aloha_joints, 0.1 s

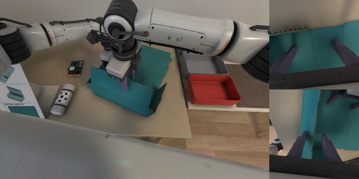R joints 85 -3 -85 89 -102 93 14, 403 98 156, 12 3 -99, 97 -23 11, 44. L joints 77 31 -94 65 93 -72 110, 554 187 16, -4 -16 -99, 97 -23 0, 110. Torso joints 369. Base. Head 12 58. Camera 135 14 544, 52 11 -85, 21 -98 0
[1.339, 0.537, -1.646, 1.142, 1.629, -1.253, 1.923, 0.86, 1.486, -0.044, -1.491, 1.545, -1.775, 1.628, 0.238, 0.35, 0.369, 0.000, 0.000, 0.000, 0.208, 1.012]

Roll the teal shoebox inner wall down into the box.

[1.318, 0.536, -1.651, 1.136, 1.621, -1.223, 1.911, 0.86, 1.451, 0.015, -1.458, 1.591, -1.762, 1.578, 0.228, 0.30, 0.368, 0.000, 0.000, 0.000, 0.208, 1.012]
